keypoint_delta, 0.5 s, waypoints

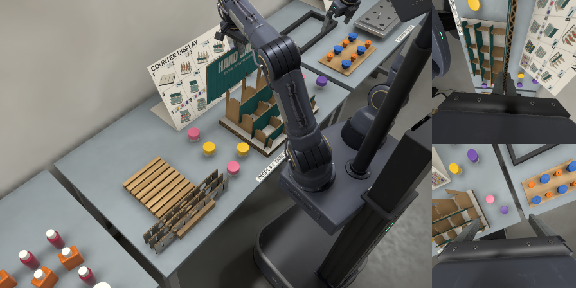R 489 854 1317, -10 98 17, 87 0 49, 110. L 86 815 1097, 17 97 17, -73 1 69, 4. Base. Camera 1183, 0 78 63, 100 0 0

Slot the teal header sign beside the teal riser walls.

R500500500 L578504584503499499497499505 B500500500
